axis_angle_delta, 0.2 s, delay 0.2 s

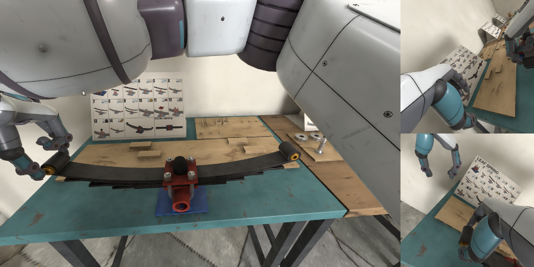R 565 313 158, 0 0 -100, 100 -2 0, 33, tips 21 19 153, 22 92 154, 9 54 93. L 711 493 185, 17 -20 -97, -63 73 -26, 57, tips 21 -19 153, 30 -97 155, 6 -96 155. Base. Head -4 31. Camera 271 -6 389, 85 -6 -52, -7 -100 0

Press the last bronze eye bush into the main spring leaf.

right position: 0.0 0.0 -0.6; gripper: 3.5; thumb: 0.0 0.0 0.0; index: 0.0 0.3 0.1; middle: 0.0 0.0 0.0
left position: 0.0 0.0 0.0; gripper: 5.7; thumb: 0.0 0.0 0.0; index: 0.0 0.0 0.0; middle: 0.0 0.0 0.0
base: 0.0 0.0 0.0
